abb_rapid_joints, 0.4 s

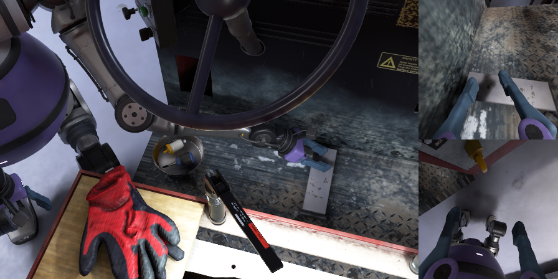R joints 77 16 -81 104 -101 98 -93, 405 -15 284, 0 0 -100, 0 -100 0, 100. L joints 43 6 76 56 150 24 -4, 531 718 80, 46 67 -59, 87 -48 12, 42. Torso joints 5. Camera 1001 179 1217, -50 22 -84, 48 87 -5
T_ROB_R: MoveAbsJ [77.4,15.8,-81.5,104.0,-100.7,97.7,-93.5], vmax, fine, tool0;
T_ROB_R: g_MoveTo 100.0;
T_ROB_L: MoveAbsJ [42.6,6.1,75.6,55.7,150.0,24.4,-4.1], vmax, fine, tool0;
T_ROB_L: g_MoveTo 41.5;
Set_torso [4.7];

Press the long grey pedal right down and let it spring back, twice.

T_ROB_R: MoveAbsJ [77.4,15.5,-81.6,103.5,-100.6,97.8,-93.6], vmax, fine, tool0;
T_ROB_L: MoveAbsJ [41.5,8.6,78.5,46.0,145.7,16.6,-0.2], vmax, fine, tool0;
